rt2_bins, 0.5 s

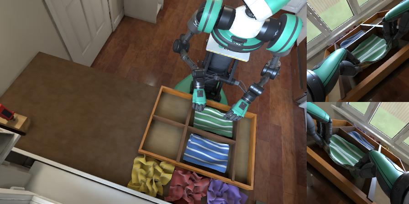R 471 -70 769, 16 24 -96, 94 25 22, 1, tips 15 35 127, 22 51 126, 4 51 127, -13 47 122, -27 49 109. L 466 86 770, 16 -23 -96, -95 23 -21, 0, tips 15 -38 126, 21 -55 127, 2 -51 126, -12 -46 122, -28 -49 109. Base. Camera 1058 -259 1764, -47 -9 -88, -31 95 7

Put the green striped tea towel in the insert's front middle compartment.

0 127 128 128 127 128 128 255 128 126 129 128 130 129 127 130 129 128 130 128 127 130 128 127 128 127 128 128 128 255 127 131 130 128 126 130 128 126 129 127 126 129 128 127 128 128 128 128
